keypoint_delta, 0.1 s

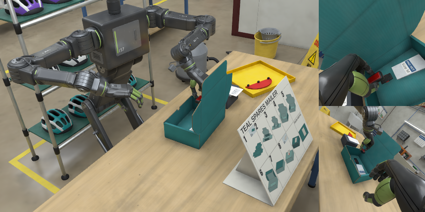R -159 727 1109, 34 94 6, 92 -34 18, 42, tips 15 18 124, 20 75 125, 4 75 125, -13 76 122, -27 78 109. L 128 785 1230, 0 100 1, -84 -1 54, 9, tips 15 -29 124, 15 -62 125, 6 -45 62, -10 -42 56, -22 -42 51. Base. Camera 1768, -4 55 83, 100 7 0

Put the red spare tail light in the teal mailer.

R500500500496501499504498501t500500500i500500500m500500500r500500500l500499500 L479508456510501494494501504t503479492i504521492m500500500r500500500l500500500 B500500500
